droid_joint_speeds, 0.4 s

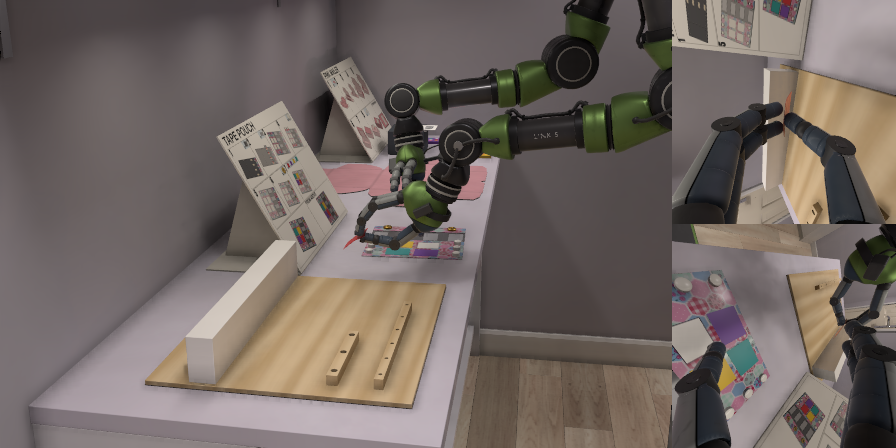R joints -19 13 70 15 -93 -79, 452 59 98, -25 76 -59, 6 62 78, 126, tips 0 -76 145, 12 74 147, -12 74 147. L joints 5 -24 106 -3 -59 8, 459 275 111, 87 19 -45, -44 -9 -89, 0, tips 0 8 146, 12 -10 147, -12 -7 146. Torso joints 777. Base. Camera -81 1583 562, 40 -87 -29, -91 -41 -3

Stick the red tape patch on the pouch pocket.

[0.20, 0.00, -0.03, -0.04, -0.02, -0.20, 0.00, 0.000, 0.000, 0.000, 0.000, 0.000, 0.000, 0.000, 0.000, 0.000, -1.20, 0.20, -0.05, -0.14, -0.65, 1.22, 1.00, 0.000, 0.000, 0.000, 0.000, 0.000, 0.000, 0.000, 0.000, 0.000, 0.000, 0.000, 0.000, 0.000]
